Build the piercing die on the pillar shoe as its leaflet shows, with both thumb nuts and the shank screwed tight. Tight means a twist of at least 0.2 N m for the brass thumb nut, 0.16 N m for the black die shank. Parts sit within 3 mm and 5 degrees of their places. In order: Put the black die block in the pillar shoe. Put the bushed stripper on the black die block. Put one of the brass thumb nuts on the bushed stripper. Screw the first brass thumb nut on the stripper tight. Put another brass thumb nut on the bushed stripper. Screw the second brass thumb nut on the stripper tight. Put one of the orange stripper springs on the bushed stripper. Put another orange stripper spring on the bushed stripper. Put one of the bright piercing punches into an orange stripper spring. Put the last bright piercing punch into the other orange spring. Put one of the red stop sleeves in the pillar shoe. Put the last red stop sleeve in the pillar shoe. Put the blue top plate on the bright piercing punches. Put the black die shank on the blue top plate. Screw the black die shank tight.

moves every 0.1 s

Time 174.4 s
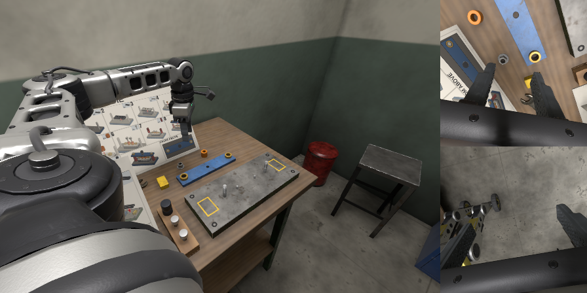C536 R620542180500600499561500420110e585518234 L471591394499600500494500400048e422535337 E552536

B552500500
B542500500
B529500500
B513500500
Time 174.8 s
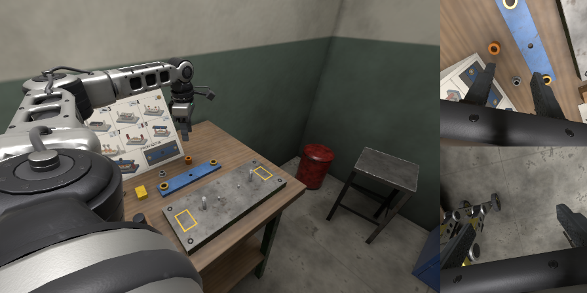C536 R620542180499600499561500420110e587518236 L470591394499600500494500400048e423535338 E552536

hold
L498499499
hold
hold
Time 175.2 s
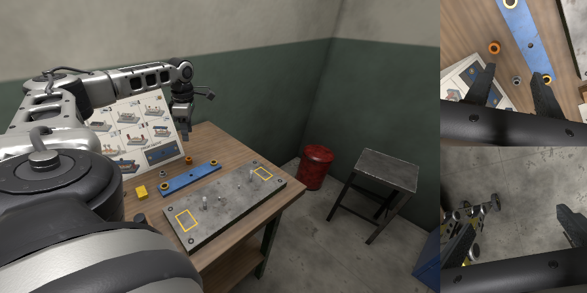C536 R620542180500600499560500420110e588518237 L471591394499600500494500400048e425535339 E552536

hold
hold
L498505502500498500500
L497512506500496500500
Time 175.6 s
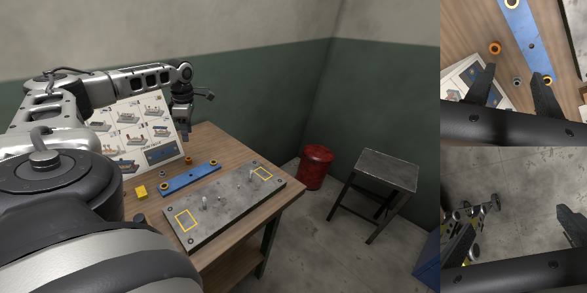C536 R620542180500600499561500420110e588518237 L470592395499600500496500400048e425535339 E552536

L493523511500492500500
L489533515500488500500
L488536517500487500500
L489534518500487500500
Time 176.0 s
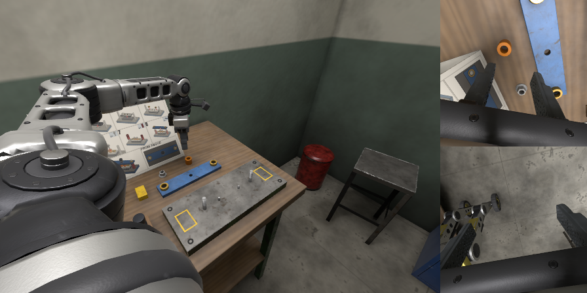C536 R620541180500600499561500420110e588518236 L466606402499600499513499401048e428537341 E552536

L492525514501490500500
L495516509501494500500
L497507504
L499502501
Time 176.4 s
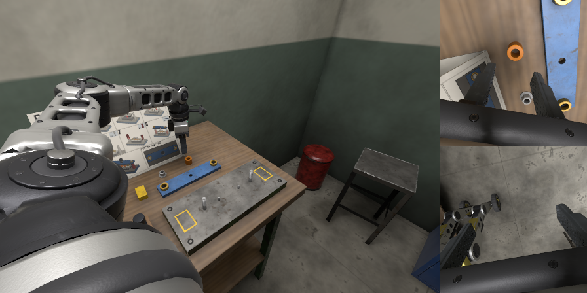C536 R620542180500600499561500420110e588518236 L464612405500600500521500402048e432540343 E552536

hold
hold
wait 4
L501504500500500500493
L503509501
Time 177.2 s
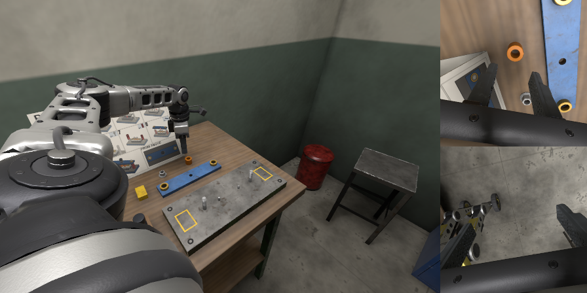C536 R620542180500600499561500420110e588518237 L464613405500600500520500402041e432540343 E552536

L506519502
L507527503
L505530502
L501527500
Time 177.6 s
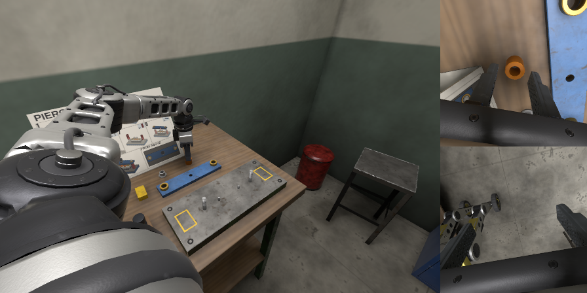C536 R620542180500600499561500420110e588518236 L467624406499600500520500402041e436543345 E552536

L500520499
L501514499
L501507499
hold
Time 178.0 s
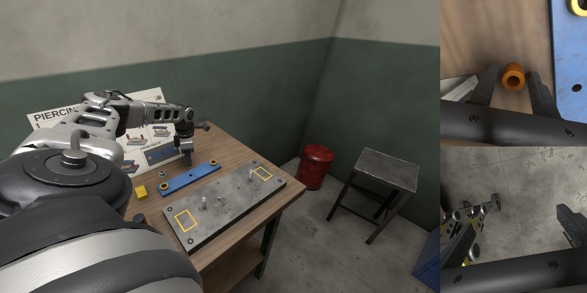C536 R620542180500600499561500420110e588518236 L467629405499600500520500402041e438546345 E552536

L500500500
hold
L500500500500500499460
L500500500
hold
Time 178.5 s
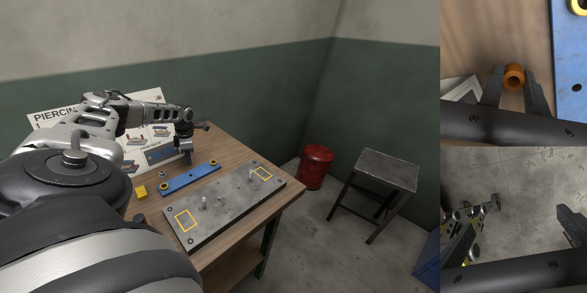C536 R620542180500600499561500420110e588518236 L467629405500600500520500402026e438546345 E552536

hold
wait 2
L500494500
L500486500
L498474500
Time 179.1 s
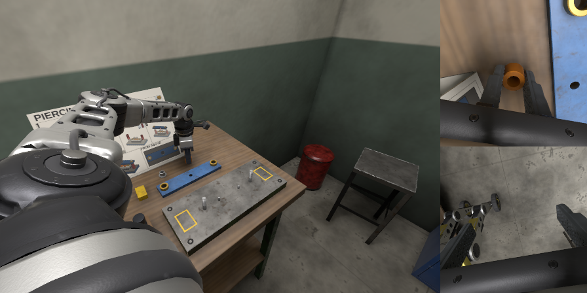C536 R620542180500600499561500420110e588518236 L467626405500600500521500402026e437545345 E552536

L498463499
L499455496499501500500
L500451493
L498449490500502500500
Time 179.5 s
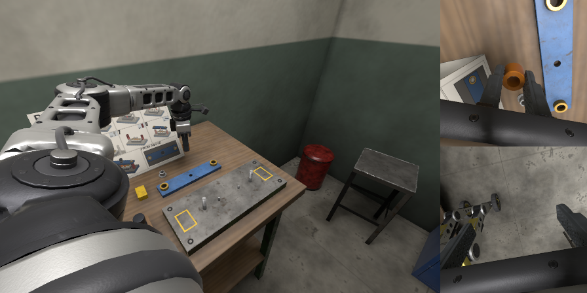C536 R620542180500600499561500420110e588518236 L466608404500600500520500402026e431539343 E552536

L495450486500503501500
L491458475499503500500
L487468465499503500500
L483481461e467490474
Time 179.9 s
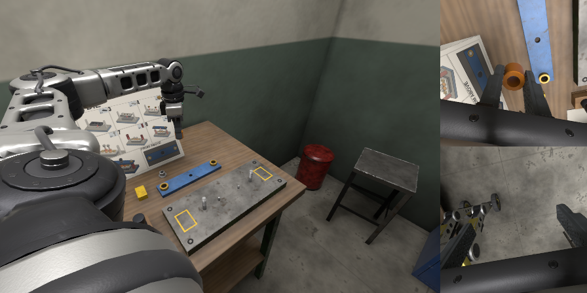C536 R620542180500600499561500420110e588518236 L462590394500600500515500401026e420533336 E552536

L483490464499502500500e471495474
L487497473e480497480
L492500484e488497487
L496501493e495497494
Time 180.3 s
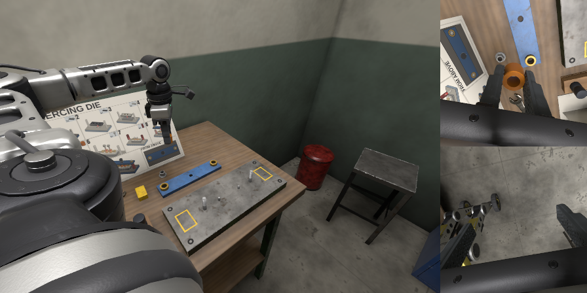C536 R620542180500600499560500420110e588518237 L457587382500600500514500401026e411531327 E552536

L499501498500500500500
hold
hold
B499500500
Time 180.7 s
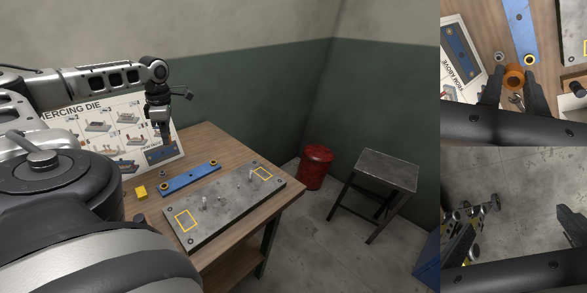C536 R620542180500600499561500420110e588518237 L456587382500600500514500401026e410531327 E552536

B494500500
B484500500
B473500501
B462500501
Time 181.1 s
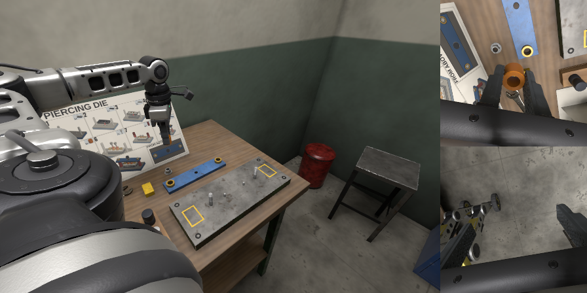C536 R620542180500600499561500420110e589518238 L456588382500600500514500401026e412531328 E552536

B453500501
B445500501
B439500501
B435500501
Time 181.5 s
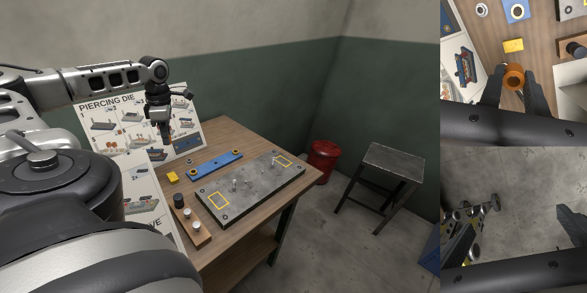C536 R620542180500600499561500420110e591518239 L456587382500600500514500401026e413531329 E552536

B433500501
B433500501
B435500501
B439500501
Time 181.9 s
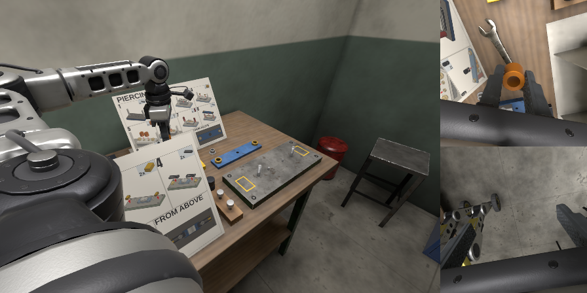C536 R620542180500600499560500420110e588518237 L456587382500600500514500401026e410531327 E552536

B445500501
B452500501
B461500501
B471500501
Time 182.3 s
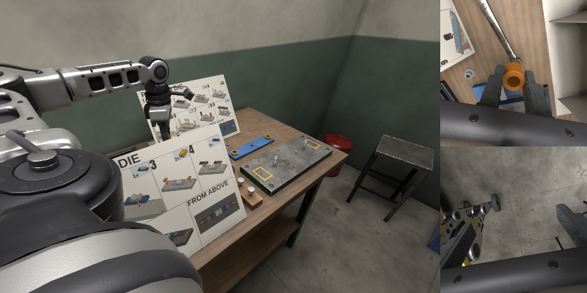C536 R620541180500600499560500420110e590518238 L457587382500600500514500401026e412531328 E552536

L501500501 B481500500
B492500501
B499500508
B501500521
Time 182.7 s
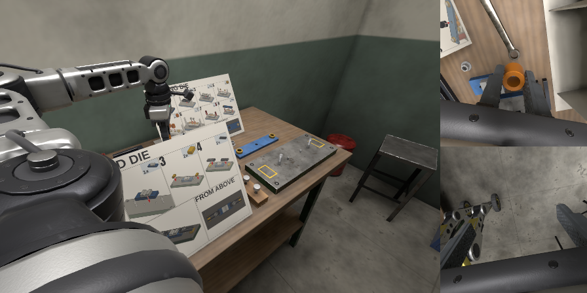C536 R620542180500600499561500420110e588518236 L456587382500600500514500401026e411531327 E552536

L499501500 B500500537
R499499501 B500500550
L498500500 B500500561
B499500568
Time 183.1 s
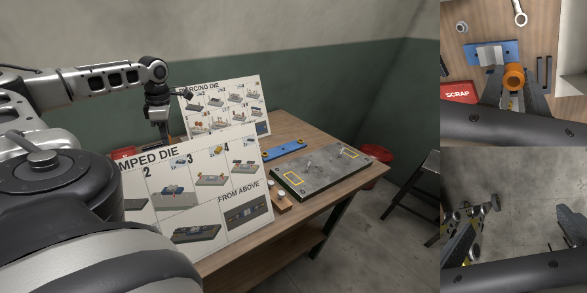C536 R620542181500600499561500420110e588518234 L456587382500600500514500401026e413531329 E552536

L499500500 B499500572
R499500500 B500500572
B500500568
B500500561
